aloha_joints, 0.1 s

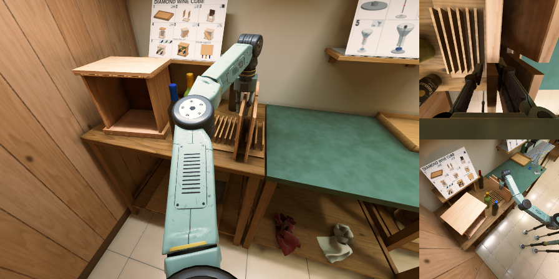R joints -4 109 84 44 81 105 -20, 852 -226 172, 4 -4 -100, -38 -93 2, 26. Torso joints 615. Base. Camera 241 -10 506, 78 -9 -63, -11 -99 0
[-0.068, 1.900, 1.464, 0.764, 1.407, 1.825, -0.356, 0.22, 0.615, 0.000, 0.000, 0.000]

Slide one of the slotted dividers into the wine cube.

[-0.047, 1.865, 1.487, 0.738, 1.411, 1.834, -0.344, 0.22, 0.615, 0.000, 0.000, 0.000]
